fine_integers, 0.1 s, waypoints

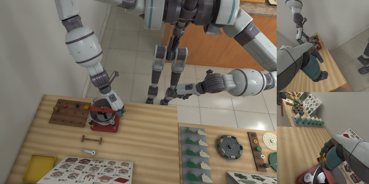R 523 -346 187, -1 2 -100, 78 63 0, 17, tips 21 39 153, 33 78 154, 9 76 154. L 414 22 226, -2 -2 -100, 2 100 -2, 23, tips 21 -28 153, 22 -88 154, 9 -54 93. Base. Camera 916 -216 1113, -50 -2 -87, -9 100 3
52288,-34613,18699,-13522,-28200,-181,1740,2058,3912,15312,3320,7751,15435,900,7633,15392,41372,2207,22555,-322,-31175,249,2310,2146,-2786,15302,2215,-8846,15424,860,-5427,9292,0,0,0

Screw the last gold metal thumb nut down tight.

52352,-34485,18751,-14869,-27529,-1,205,2323,5141,15022,3245,7304,15337,897,7271,15282,41444,2307,22534,-319,-31176,280,2325,2164,-2849,15306,2182,-8853,15418,845,-5434,9217,24,-17,-2
